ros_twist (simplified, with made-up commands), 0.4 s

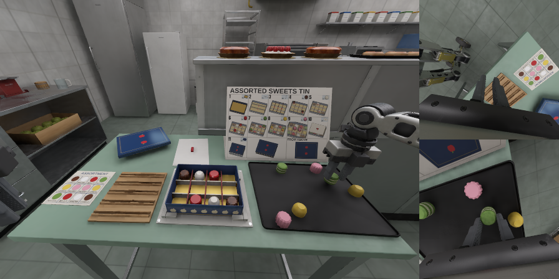R 429 -450 909, -1 0 -100, -23 -97 0, 33. L 308 310 1032, 0 0 -100, 94 34 0, 16. Base. Camera 129 -9 1268, 84 -9 -54, -10 -99 0

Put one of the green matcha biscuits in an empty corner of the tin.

right_twist: {linear: {x: 0.013, y: 0.106, z: 0.124}, angular: {x: 0.00, y: -0.01, z: -0.21}}
right_gripper: {position: 0.031}
left_twist: {linear: {x: 0.000, y: 0.000, z: 0.000}, angular: {x: 0.00, y: 0.00, z: 0.00}}
left_gripper: {position: 0.016}
cmd_vel: {linear: {x: 0.000, y: 0.000}, angular: {z: 0.000}}
